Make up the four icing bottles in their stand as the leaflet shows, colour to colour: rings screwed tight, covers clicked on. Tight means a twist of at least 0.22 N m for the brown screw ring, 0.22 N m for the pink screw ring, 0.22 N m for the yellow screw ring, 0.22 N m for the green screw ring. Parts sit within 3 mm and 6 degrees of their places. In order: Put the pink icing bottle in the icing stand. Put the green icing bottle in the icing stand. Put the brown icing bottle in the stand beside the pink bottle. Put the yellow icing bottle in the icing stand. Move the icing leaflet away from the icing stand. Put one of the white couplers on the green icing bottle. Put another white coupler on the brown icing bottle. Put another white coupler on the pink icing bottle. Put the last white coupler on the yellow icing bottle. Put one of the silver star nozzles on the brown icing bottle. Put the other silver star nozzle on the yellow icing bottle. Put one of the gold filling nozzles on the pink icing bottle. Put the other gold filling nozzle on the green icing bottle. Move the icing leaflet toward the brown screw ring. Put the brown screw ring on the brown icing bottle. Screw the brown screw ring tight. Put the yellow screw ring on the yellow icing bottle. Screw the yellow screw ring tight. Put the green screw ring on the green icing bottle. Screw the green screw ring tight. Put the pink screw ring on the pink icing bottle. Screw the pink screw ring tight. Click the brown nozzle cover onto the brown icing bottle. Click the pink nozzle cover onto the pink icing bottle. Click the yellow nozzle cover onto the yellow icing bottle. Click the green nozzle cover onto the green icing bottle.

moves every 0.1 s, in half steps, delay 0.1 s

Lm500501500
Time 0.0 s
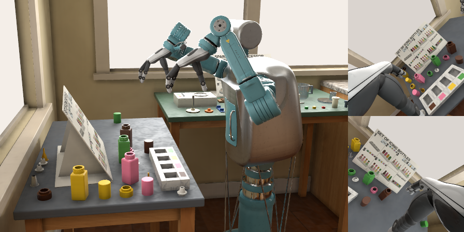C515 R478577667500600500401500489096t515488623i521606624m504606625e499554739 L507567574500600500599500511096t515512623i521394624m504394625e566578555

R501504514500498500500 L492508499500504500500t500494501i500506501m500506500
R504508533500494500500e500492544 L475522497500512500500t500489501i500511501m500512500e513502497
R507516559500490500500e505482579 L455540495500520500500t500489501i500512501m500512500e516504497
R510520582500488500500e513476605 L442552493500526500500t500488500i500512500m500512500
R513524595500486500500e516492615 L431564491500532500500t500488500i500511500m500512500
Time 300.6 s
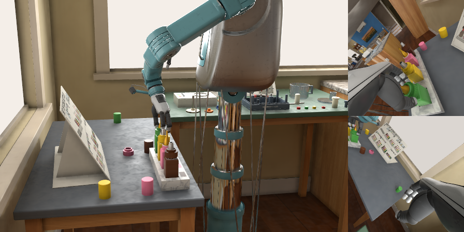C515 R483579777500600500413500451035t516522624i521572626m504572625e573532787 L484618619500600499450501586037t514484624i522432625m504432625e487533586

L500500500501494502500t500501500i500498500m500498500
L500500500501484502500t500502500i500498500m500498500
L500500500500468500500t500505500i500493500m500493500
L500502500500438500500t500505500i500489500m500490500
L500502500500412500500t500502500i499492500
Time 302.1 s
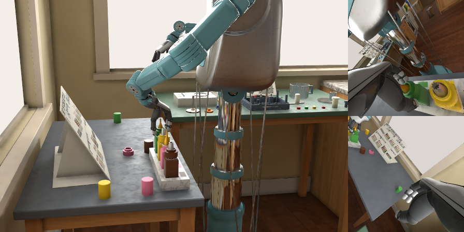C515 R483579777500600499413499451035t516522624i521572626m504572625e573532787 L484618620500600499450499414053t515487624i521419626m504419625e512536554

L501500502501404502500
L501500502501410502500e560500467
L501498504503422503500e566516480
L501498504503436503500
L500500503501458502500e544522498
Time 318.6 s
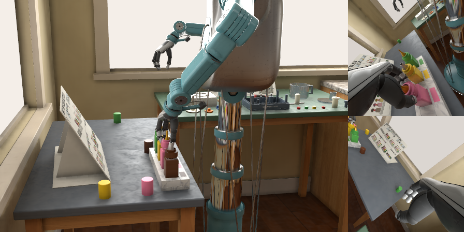C515 R483579777500600500413500451035t516522624i521572626m504572625e573532787 L491616582499600500550500413035t515480625i521431625m504430625e539514532

hold
hold
hold
L500500500502512499500t502480495i499509498m501510497
L502500499502526499500t502479494i499510497
L502500499502544499500t501480495
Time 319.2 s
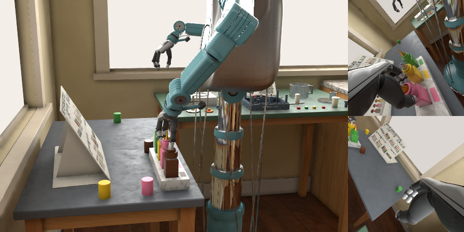C515 R483579777500600500413500451035t516522624i521572626m504572625e573532787 L491616582500600500544500410035t516480625i521431625m504430626e538515532

L502500499499564498500t500480495
L500500500500586500500i499510498
L500500497500600500500
L500500497500608500500t500477494i499512497
L500502497499610498500t500475493i499514496m501511496
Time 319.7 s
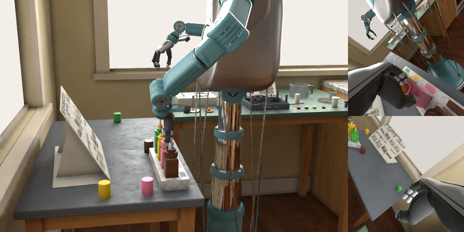C515 R483579777500600500413500451035t516522624i521572626m504572625e573532787 L492616582500600501473501404035t517480624i521430625m504430626e529523538

L500502497497610500500t500472492i499515496m501512496
L499500496498610501500
L499502496498608501500
L497502497497608500500
L497500500497610500500e452506533
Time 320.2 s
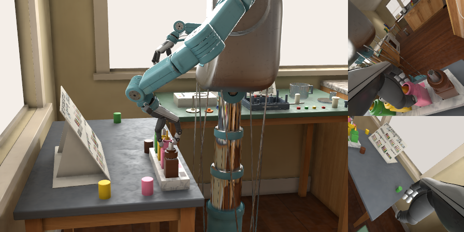C515 R483579777500600500413500451035t516522624i521572626m504572625e573532787 L492616581500600501404500472034t517479624i521431625m504430626e514530547

L497500500498608501500
L497500500498588501500
L497500500500564500500
L497500500500534500500t499475493i499513496m501511496
Lt499478494i499511497
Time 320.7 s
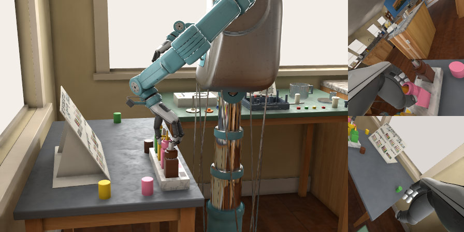C515 R483579777500600500413500451035t516522624i521572626m504572625e573533787 L491616580501600501413501549034t517479624i521431625m504430626e508530552

Lt498480495i499509498m501510497
hold
hold
Le488486502
Le475472505
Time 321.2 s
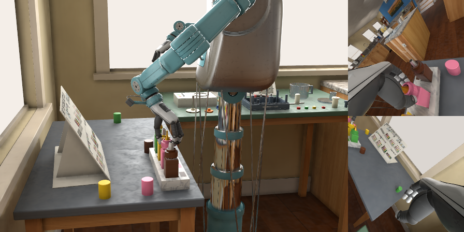C515 R483579777500600500413500451035t516522624i521572626m504572625e573532787 L491616580501600500413501550035t516480624i521430625m505429626e507529552

Le471468505
Lt500478494i500511497e472470507
L501500502t500479495i500510497e472472510
Lt499480496i500510498e469468512
Lt499482496i499508498m500509497e470468514
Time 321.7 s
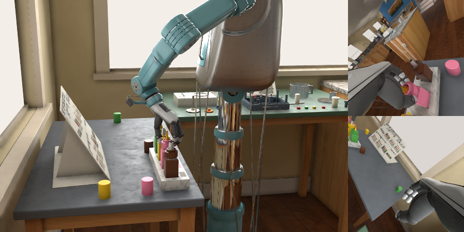C515 R483579777500600500413500451035t516522624i521572626m504572625e573532787 L491616580501600500413501550035t516480624i521431625m505429626e499520554

Lt500492499i500504500m500504499
L500500500500500503500t500500499i500499500m500499500
L500502500500498503500t500501500i500499500
L500502500500496500500t500501500i500498500m500498500
L500500503500488500500t500501500i500498500m500498500
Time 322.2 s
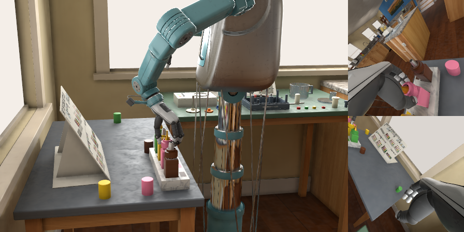C515 R483579777500600500413500451035t516522624i521572626m504572625e573532787 L491616580500600500413500549039t516482624i521429625m504427626e498518555

L500500503500474500500t500503500i500496500m500496500
L501500502500446500500t500507500i500491500m500492500
L502500499500416500500t500505500
L502500499501398502500t500502500m500496499
L501500502501394502500
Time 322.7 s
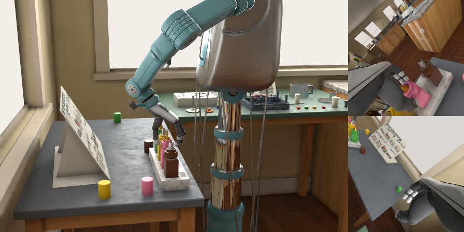C515 R483579777500600500413500451035t516522624i521572626m504572625e573532787 L491616581499600500400499492053t516487624i521420625m504419626e504519550

L501500502502394499500
L501500502502394499500
L500500503501394502500
L500500503501394502500
L500500500501392502500
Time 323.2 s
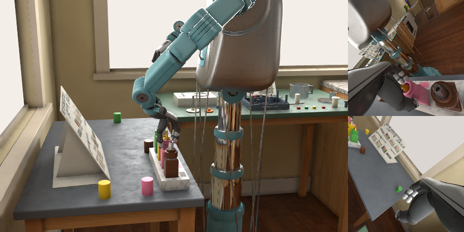C515 R483579777500600499413499451035t516522624i521572626m504572625e573532787 L491617582500600499462499407053t516487624i521419625m504419625e519517539

L500498500501392502500e560472467
L500498503503394500500
L498500504501394502500
L501500502501402502500
L500498503503412503500
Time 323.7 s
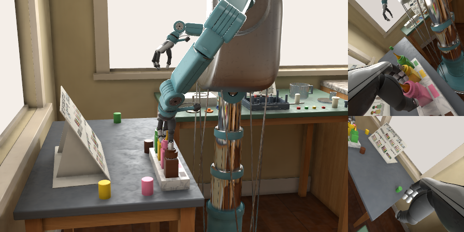C515 R483579777500600500413499451035t516522624i521572626m504572625e573533787 L491617582500600500547500412053t516487624i521419625m504419625e533511533

L498498504501418502500e500486497
L497498503501410502500
L502500499500400500500
L502500499500394500500
L500500500500394500500
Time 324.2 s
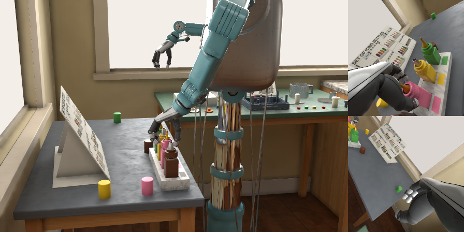C515 R483579777500600500413500451035t516522624i521572626m504572625e573532787 L490616581500600500598500481053t516487624i521419625m504419625e532513533

L498500501500394500500e459548526
L498500501500394500500
L498500501498394501500
L501500502498396501500e457554542
L500500503500414500500
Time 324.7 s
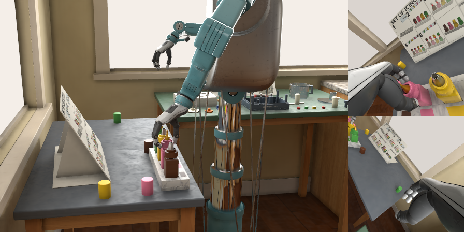C515 R483579777500600500413500451035t516522625i521572626m504572625e573532787 L491616581500600500570500572053t516487624i521419625m504419625e522526541

L497500503500438500500
L498500501500466500500
L498500501
hold
hold
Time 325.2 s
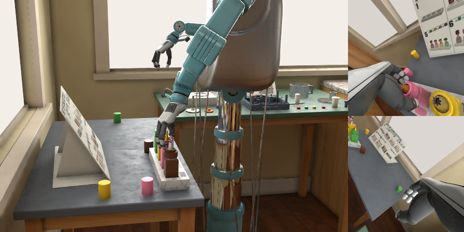C515 R483579777500600500413500451035t516522624i521572626m504572625e573532787 L490616581500600500546500589053t516487624i521419625m504419625e519530545

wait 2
L500500500t500494500i500505500m500505500
L502500499498502501500
Lt499494500i500505500m500505500
L502500499500504500500t499496500i500505500m500504500
Lt500501500i500505500m500504500
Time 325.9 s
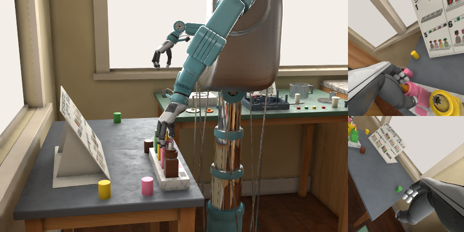C515 R483579777500600500413500451035t516522624i521572626m504572625e573532787 L491616581499600500548501588041t515481625i521425625m505425625e520530545

L500500500500502500500t500502500i500505500m500504500
L500500500500502500500i500505500m500504500
L500502500500504500500i500505500m500504500
L500502500500504500500i499500500m500504500
L501500502500506500500t500494499i499503499m500501500
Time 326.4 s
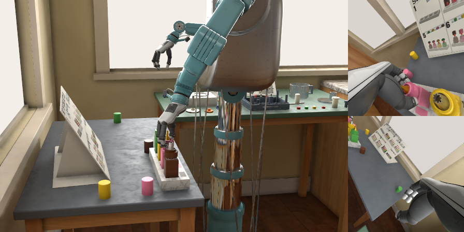C515 R483579777500600500413500451035t516522625i521572626m504572625e573532787 L491616581499600500550501587039t515484625i521431626m505430625e520530545

L501500502500518500500t501483497i499510498m500503499
L498500501500534500500t502474494i500516495m500506497
L498500501500554500500t501476494m500507497e512474480
L500500500500572500500t501475494i499517495m500509497
L500500500500590500500t501473493i499519494
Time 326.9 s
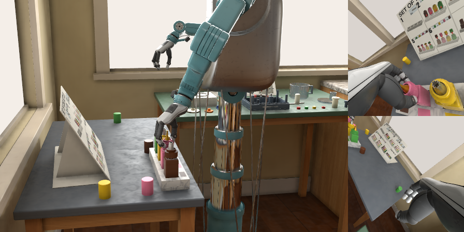C515 R483579777500600500413500451035t516522624i521572626m504572625e573532787 L490617581499600500579501561035t516481624i521431625m504430625e523525540

L501500502500602500500m500510497
L501500502500608500500t501472492m500509497e538442467
L500500500500610500500
L500500500500608500500
L500500500500608500500
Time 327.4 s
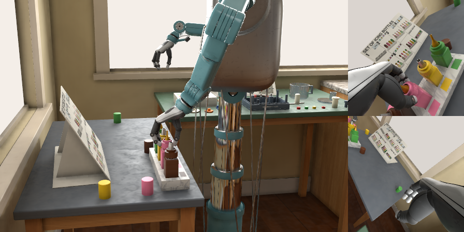C515 R483579777500600500413499451035t516522624i521572626m504572625e573532787 L491617582499600499595500467034t516480624i522432625m503431625e532512533

L500500500502610499500
L500500500502610499500
L500500497500608500500
L500500497500608500500
L499500498499608498500
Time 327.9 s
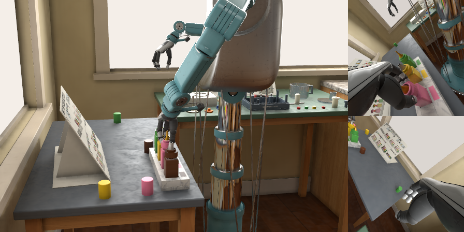C515 R483579777500600500413500451035t516522624i521572626m504572625e573532787 L492617582499600500522500402034t516480624i522432625m503431625e529512534

L499500498499608498500
L499500498499608498500t500473492m501509497
L497500500500610500500
L497500500500610500500
L497500500497608500500
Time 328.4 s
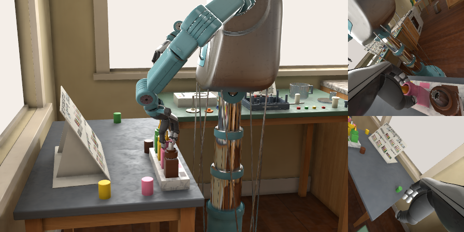C515 R483579777500600500413500451035t516522624i521572626m504572625e573532787 L492617581499600501428500430034t515480624i522432625m504431625e512516543

L496500501497608500500
L496498501499610498500
L497500503499610498500e447496546
L497500503498604501500
L497500503500586500500
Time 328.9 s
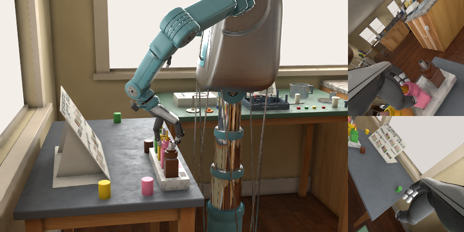C515 R483579777500600500413500451035t516522624i521572626m504572625e573533787 L492617581500600500403500522034t515480624i522432625m504431625e498517554

L497500503500564500500
L498500501500536500500
L500500503
hold
hold
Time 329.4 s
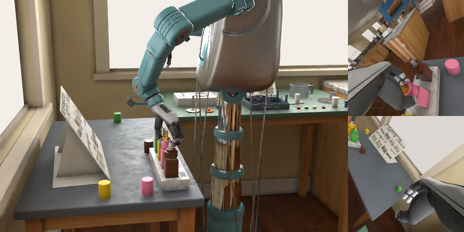C515 R483579777500600500413500451035t516522624i521572626m504572625e573533787 L491617581500600500414500551034t515480624i522432625m504431625e495517557

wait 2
Lt500486498i499509498m501505499
L500500500500498500500t500501500i500501500m500501500
L500500500500496500500i500499500m500499500
L500500500500494500500t500501500i500498500m500498500
L500500500501484502500t500501500i500498500m500498500
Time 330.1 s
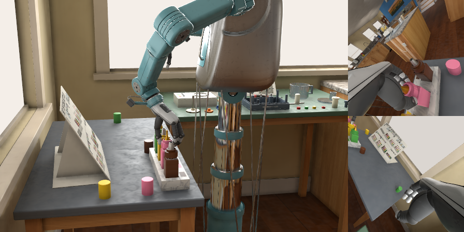C515 R483579777500600500413500451035t516522624i521572626m504572625e573533787 L491617581500600500412500548039t515483624i522430625m504429625e496517557

L501502502500468500500t500502500i500498500m500497500
L501502502500438500500t500506500i500490500m500492500
L501500502500410500500t500504500i499489500m500492500
L500498500500396500500i499493500
L501500502501392502500
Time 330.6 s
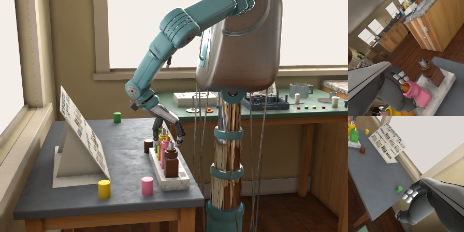C515 R483579777500600500413500451035t516522624i521572626m504572625e573533787 L492617581500600499401500486053t515488624i521419625m504420625e502518550

L501500502501392502500t500499500
L500500500501394502500
L498500501503394500500
L500500503503394500500
L501500502500394500500
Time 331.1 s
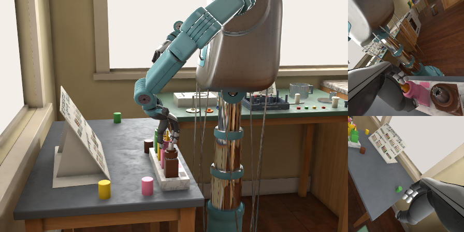C515 R483579777500600499413499451035t516522624i521572626m504572625e573533787 L491617582500600500458500409052t515487624i521419625m504420625e519516539

L501500502501394502500
L498498501501392502500
L498498501501392502500
L500500503501394502500
L498500504501394502500e506482495
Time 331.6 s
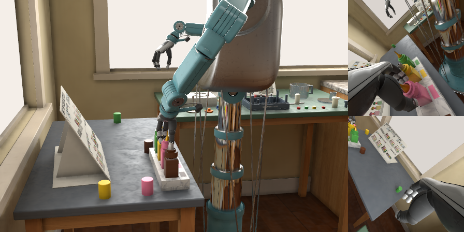C515 R483579777500600500413499451035t516522624i521572626m504572625e573533787 L491617582500600500554499416052t515487624i521419625m504420625e532511533

L497496505501394502500
L501498502500394500500
L503500500500394500500
L502500499498394501500
L501500502498394501500
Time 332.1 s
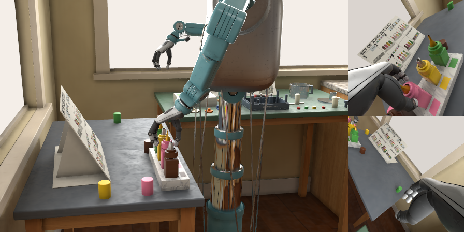C515 R483579777500600500413500451035t516522624i521572626m504572625e573532787 L490617581500600500600500501052t515487624i521419625m504420625e531515534

L500500503500394500500e458556534
L500500503500394500500
L501500502500398500500
L503500503500416500500e466544538
L501500504498438501500
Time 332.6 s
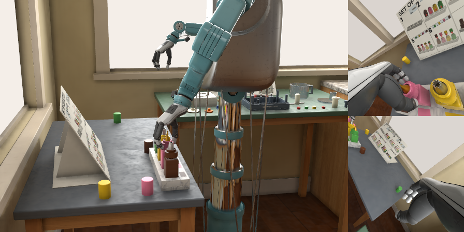C515 R483579777500600500413500451035t516522624i521572626m504572625e573532787 L491617581500600501559500581052t515487624i521419625m504420625e521528543

L498500504498466501500
L500502503499488498500
hold
hold
hold
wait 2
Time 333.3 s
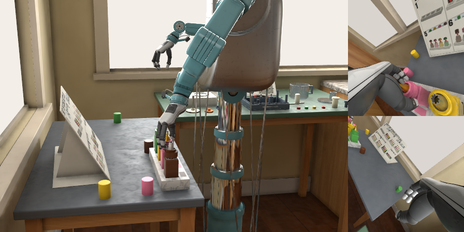C515 R483579777500600500413500451035t516522624i521572626m504572625e573532787 L491617581500600500546500589052t515487624i521419625m504420625e519531546

L497500500
hold
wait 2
L500498500501502502500t500495500i500505500m500505500
hold
L502500499500502500500t500495500i500505500m500505500
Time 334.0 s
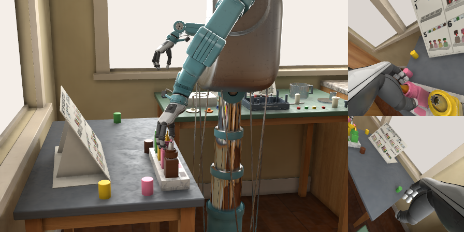C515 R483579777500600500413500451035t516522624i521572626m504572625e573532787 L490617581499600500547500588046t515484624i521423625m504423625e519531545

L500500497500504500500t500496500i500505500m500505500
Lt500496500i500505500m500505500
L500500500500502500500t500501500i500505500m500505500
L500502500500502500500i500505500m501500500
L500502500500504500500i500506500m500499500
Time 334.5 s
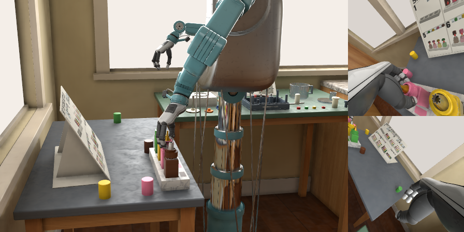C515 R483579777500600500413500451035t516522624i521572626m504572625e573532787 L490617581499600500549500587039t515483625i521430626m504429625e520530545

Lt500498500i500501500m500501500
L501500502500506500500t501489499i500505499m500504499
L501500502500518500500t501481496i500509497m500507498
L500502500500534500500t501479495i500513496m500507498
L499500498500554500500
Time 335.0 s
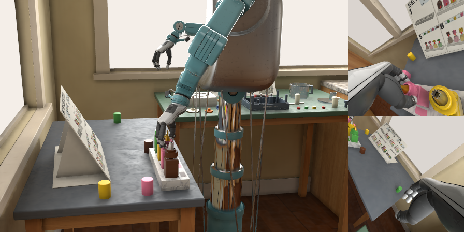C515 R483579777500600500413500451035t516522624i521572626m504572625e573532787 L490617581499600500561500579035t516480624i521431625m504430625e521529543

L500500500500572500500t501479495i499514496m500508498e521462472
L498500501500590500500t501476494i499516495m500509497
L498500501500602500500t501474493i499518495m501510497
L500500500500608500500t501472492m501510497
L502500499501610502500
